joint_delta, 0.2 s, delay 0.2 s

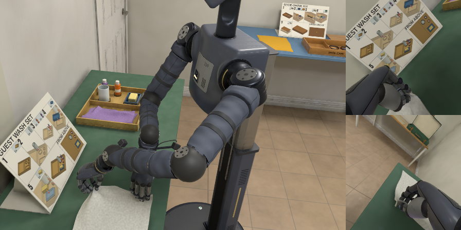R joints 32 2 -71 93 24 -66 13, 375 176 81, -1 -1 -100, 45 89 -1, 2, tips 15 49 123, 21 65 125, 3 67 124, -12 62 122, -28 63 110. L joints 69 35 -102 90 -132 34 -143, 559 84 82, 0 0 -100, -78 63 0, 0, tips 15 -30 124, 24 -44 123, 4 -45 124, -12 -47 122, -28 -49 109. Torso joints 830. Base. Camera 625 976 975, -32 -78 -54, -94 34 6

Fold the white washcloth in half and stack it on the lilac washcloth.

R564476544598549355531498t502517492i499489497m500496499r500499500l500500500 L603542521598597585477500t503475491i495508496m500504498r500499500l500500500 B500500500
